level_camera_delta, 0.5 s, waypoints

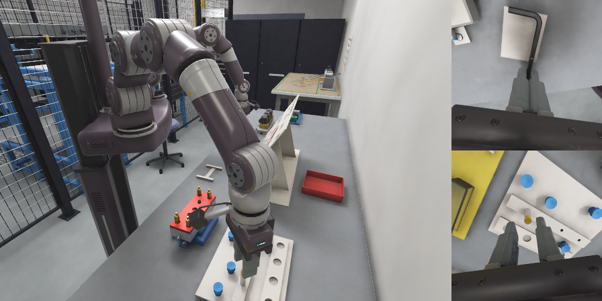R 41 409 300, 0 100 0, -36 0 93, 28. L 80 464 1144, 0 100 0, -68 0 -73, 5. Base. Camera 1353, 0 47 89, 100 0 0

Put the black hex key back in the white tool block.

R500500500 L499516500500500500495 B500500500
